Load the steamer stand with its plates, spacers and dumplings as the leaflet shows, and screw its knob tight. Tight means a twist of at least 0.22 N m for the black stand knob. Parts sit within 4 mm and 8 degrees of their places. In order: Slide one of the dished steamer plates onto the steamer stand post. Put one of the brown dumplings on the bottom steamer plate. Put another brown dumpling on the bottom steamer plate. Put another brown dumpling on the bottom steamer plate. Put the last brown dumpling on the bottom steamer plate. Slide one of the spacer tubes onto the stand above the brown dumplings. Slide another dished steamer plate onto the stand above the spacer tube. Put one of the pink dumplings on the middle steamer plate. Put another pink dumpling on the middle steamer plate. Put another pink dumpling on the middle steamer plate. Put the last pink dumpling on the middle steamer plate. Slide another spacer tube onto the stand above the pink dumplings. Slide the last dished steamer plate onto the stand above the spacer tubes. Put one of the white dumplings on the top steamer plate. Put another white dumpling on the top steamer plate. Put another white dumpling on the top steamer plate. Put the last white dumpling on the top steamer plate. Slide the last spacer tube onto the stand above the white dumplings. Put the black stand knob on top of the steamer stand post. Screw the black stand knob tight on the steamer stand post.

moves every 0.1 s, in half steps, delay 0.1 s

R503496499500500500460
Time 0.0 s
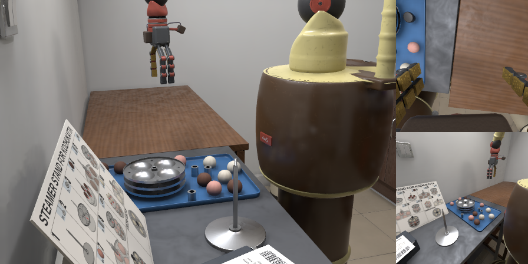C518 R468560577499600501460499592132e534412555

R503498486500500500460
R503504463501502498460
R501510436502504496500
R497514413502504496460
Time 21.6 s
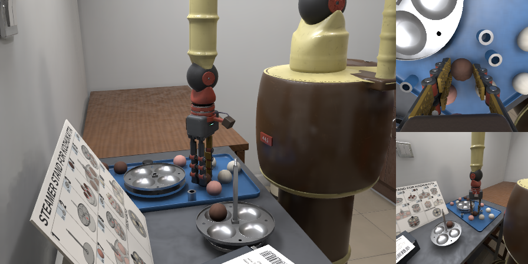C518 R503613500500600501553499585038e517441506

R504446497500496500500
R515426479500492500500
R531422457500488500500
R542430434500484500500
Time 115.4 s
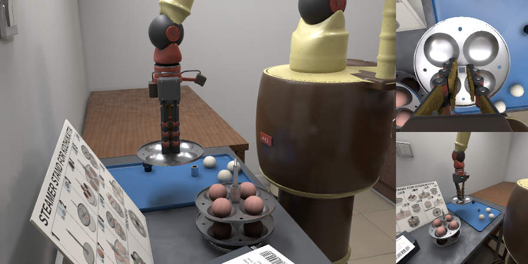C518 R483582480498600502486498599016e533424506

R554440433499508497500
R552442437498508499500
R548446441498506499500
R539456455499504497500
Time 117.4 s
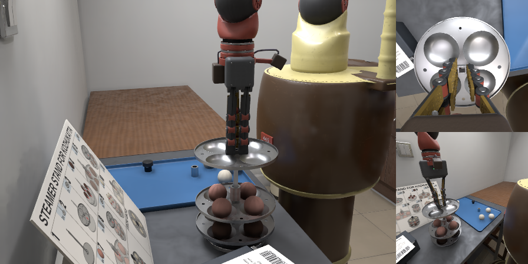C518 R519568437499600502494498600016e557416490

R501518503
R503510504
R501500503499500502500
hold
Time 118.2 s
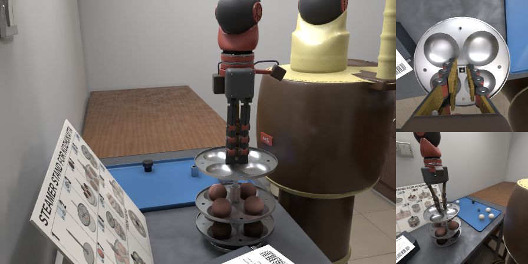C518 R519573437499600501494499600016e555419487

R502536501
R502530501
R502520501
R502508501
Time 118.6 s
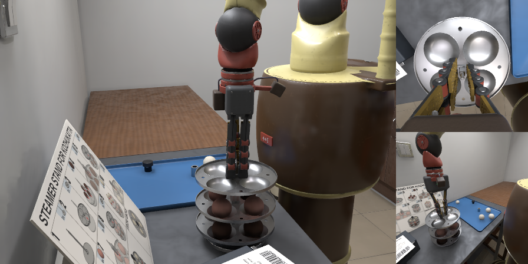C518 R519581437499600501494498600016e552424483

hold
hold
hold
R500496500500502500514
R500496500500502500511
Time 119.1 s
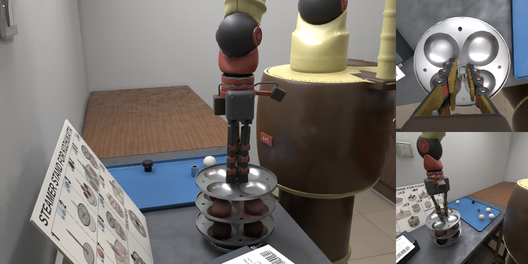C518 R519583437499600501494498600016e552425482

hold
hold
R503496504
hold
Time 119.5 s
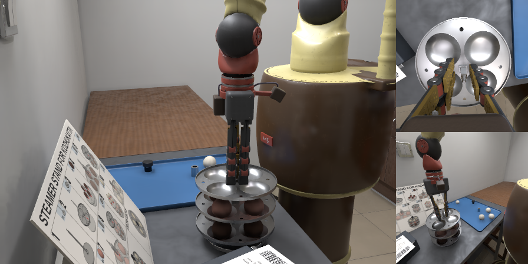C518 R519583436499600502494498600027e552425482

R502492505
R500472504
R500448504498500499527
R502420510
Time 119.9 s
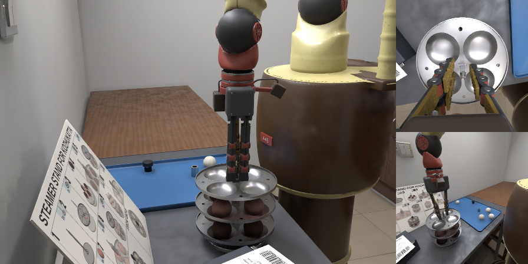C518 R519580437499600501494499600027e552423483

R503404524
R501410543
R498436566
R501474588
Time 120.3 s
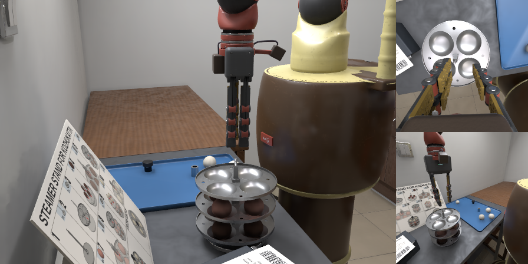C518 R519562443499600500494500600042e559412495

R501504599
R502530602
R502546602
R502554602
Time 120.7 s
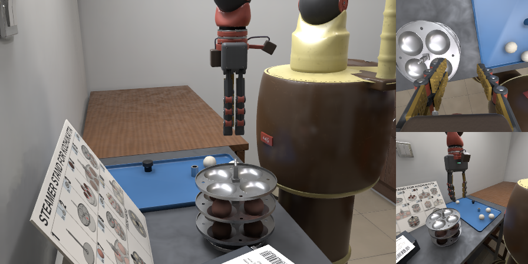C518 R519565463499600500494500600054e561409505

R503558600
R503560596
R504564594
R503568591
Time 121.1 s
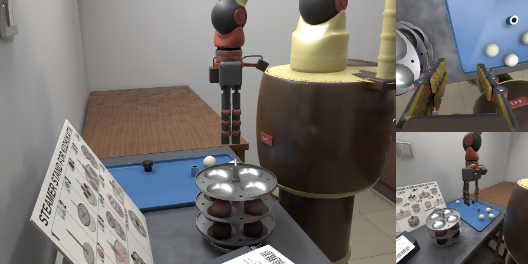C518 R519577483500600500494500600054e555412509

R503574587
R501580577
R500582563
R501572543
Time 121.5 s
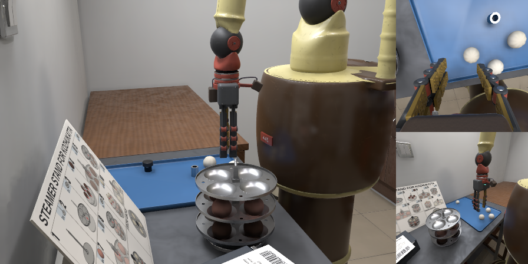C518 R519594500500600500494500600054e542422511

R501554525
R501528512
hold
hold
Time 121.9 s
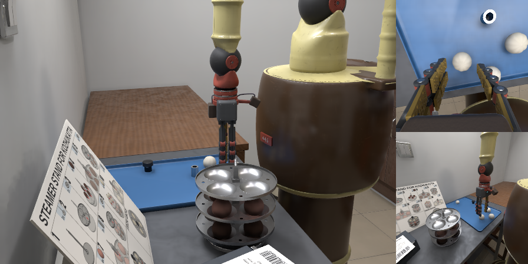C518 R518604504499600501494499600054e533431511

hold
R499518502
R496538503
R498542504
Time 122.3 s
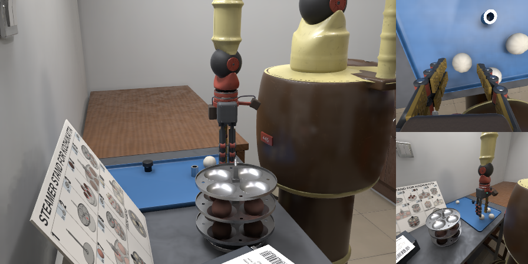C518 R518606504499600501494499600054e532433510

R498532504500500500481
R500518504
R501504503
hold
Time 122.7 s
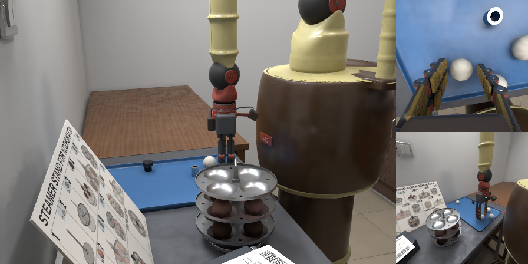C518 R517613504500600501494499600052e527440508

hold
hold
hold
hold
R501498503500500500495
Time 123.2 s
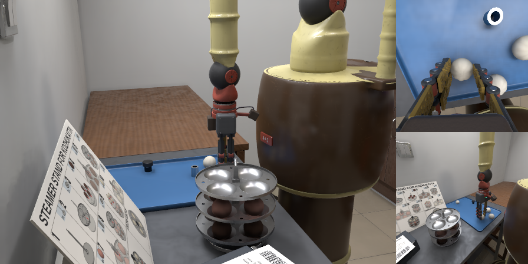C518 R518613504499600501494499600039e527440508

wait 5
R501500503
hold
hold
R501476503e521480508
R501450498e546458516
R499426479500502500500e562442511
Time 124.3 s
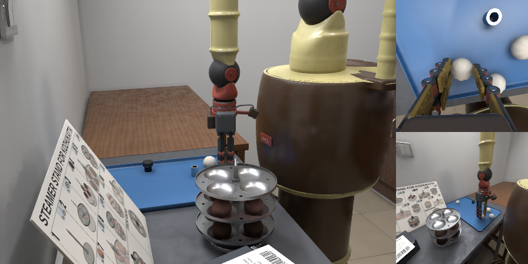C518 R517610504499600501494499600038e529439509

R499416462500504500500
R492414440500504500500
R486420426
R482426415499504497500
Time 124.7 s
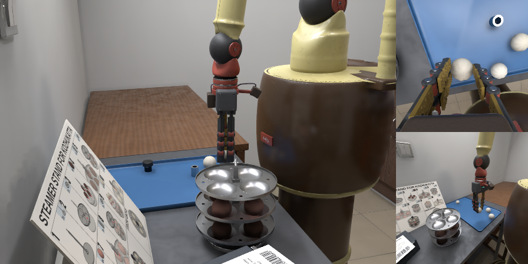C518 R517593495498600501497499600038e542425510

R483430413
R486432412498504499500
R486436412498504499500
R485442410498504499500
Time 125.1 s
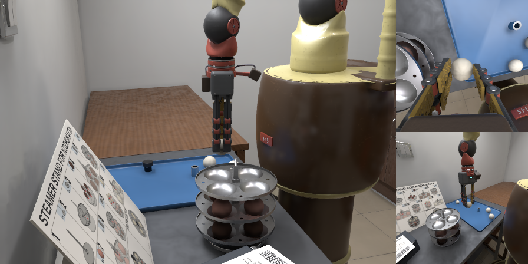C518 R513579476499600502499498600039e551417506

R484454407498504499500e498492463
R487478402498504499500
R490504401
R495530421498502499500
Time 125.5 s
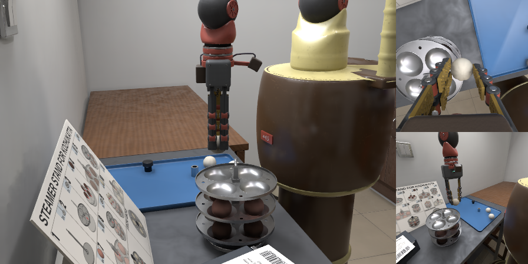C518 R511572456499600502502498600039e553415499

R498542445
R501542476
R503532495
R503516504
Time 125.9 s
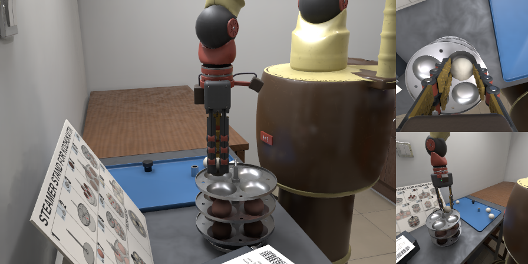C518 R510580445500600502503498600038e548423489

R501504503
hold
hold
R500500500
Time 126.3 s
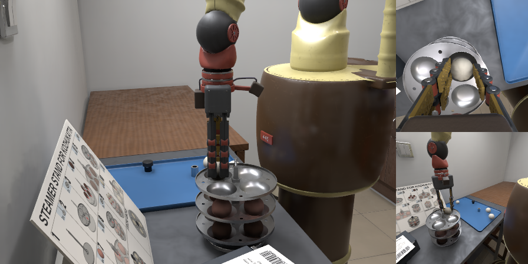C518 R510582445499600501503499600038e548424488

R500500500500502500515
R501500503500502500509
hold
R501496503
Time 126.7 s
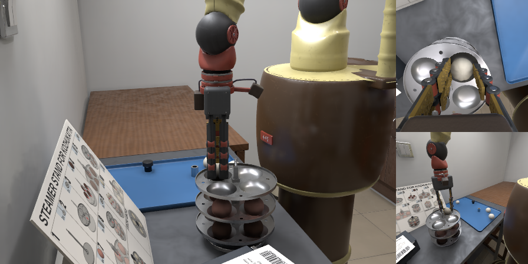C518 R510583445500600501504499600040e547425487

hold
hold
R501494503
R501474503
R502452505500500500506
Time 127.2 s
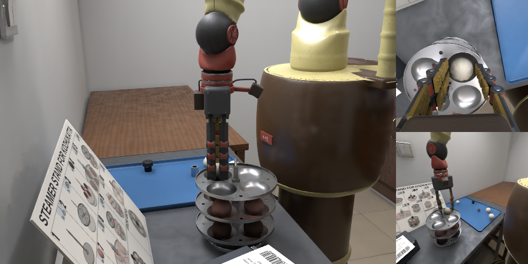C518 R510582445500600501504499600048e547425487

R500434518500498500500
R500432540
R499446569500498500500
R499466591500498500500
